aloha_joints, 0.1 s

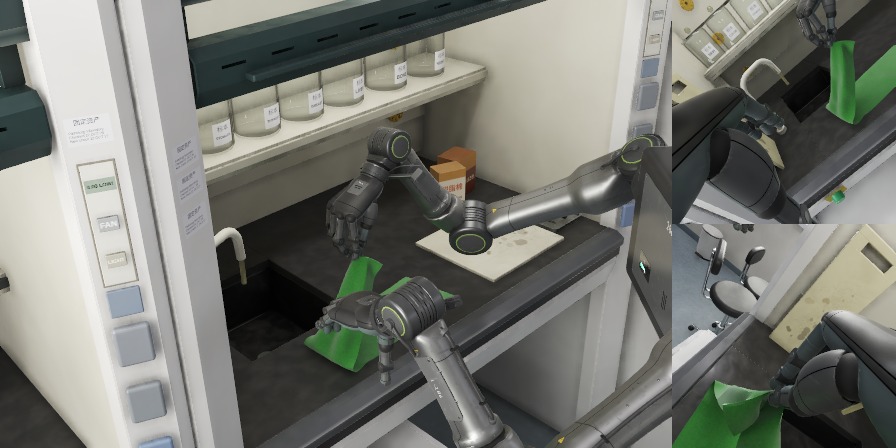R joints 53 24 97 55 -102 -13, 720 -177 249, 10 11 -99, 63 77 15, 0, tips 18 45 150, 24 60 149, 4 59 149, -15 58 145, -33 60 130. L joints 50 32 104 68 -96 -11, 686 204 279, 15 -20 -97, -55 80 -25, 114, tips 18 13 147, 25 -124 148, 5 -125 149, -15 -125 145, -33 -123 122. Torso joints 732. Camera 621 1296 1117, 8 -88 -47, -100 -7 -5
[0.872, 0.559, 1.809, 1.187, -1.681, -0.199, 1.00, 0.018, 0.013, 0.147, 0.025, -0.124, 0.148, 0.005, -0.125, 0.149, -0.015, -0.125, 0.145, -0.033, -0.123, 0.122, 0.921, 0.417, 1.700, 0.963, -1.772, -0.228, 0.00, 0.018, 0.045, 0.150, 0.024, 0.060, 0.149, 0.004, 0.059, 0.149, -0.015, 0.058, 0.145, -0.033, 0.060, 0.130, 0.732]

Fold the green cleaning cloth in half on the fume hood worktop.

[0.873, 0.558, 1.809, 1.186, -1.682, -0.199, 1.00, 0.018, 0.013, 0.147, 0.025, -0.124, 0.148, 0.005, -0.124, 0.149, -0.015, -0.125, 0.145, -0.033, -0.123, 0.122, 0.842, 0.504, 1.782, 1.053, -1.797, -0.209, 0.00, 0.019, 0.064, 0.144, 0.024, 0.054, 0.147, 0.005, 0.056, 0.148, -0.015, 0.058, 0.145, -0.033, 0.061, 0.129, 0.732]
